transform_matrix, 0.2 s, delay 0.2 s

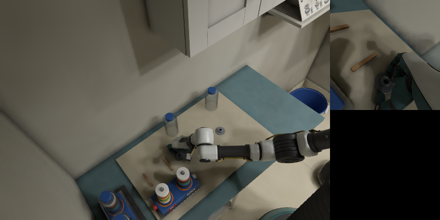R 616 -397 871, 11 14 -98, 80 -60 0, 33, tips 16 14 109, 15 80 110, 6 44 74, -10 40 66, -22 40 59. Base. Camera 602 147 1965, 4 -60 -80, -99 9 -12
matrix: 0.595 0.797 0.105 0.616 0.785 -0.604 0.138 -0.397 0.174 0.000 -0.985 0.871; gripper: 0.033; thumb: 0.016 0.014 0.109; index: 0.015 0.080 0.110; middle: 0.006 0.044 0.074; ring: -0.010 0.040 0.066; little: -0.022 0.040 0.059
base: 0.000 0.000 0.000

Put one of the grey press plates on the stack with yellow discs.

matrix: 0.596 0.797 0.104 0.615 0.785 -0.605 0.138 -0.397 0.173 0.000 -0.985 0.868; gripper: 0.021; thumb: 0.016 0.022 0.107; index: 0.016 0.072 0.108; little: -0.022 0.039 0.059
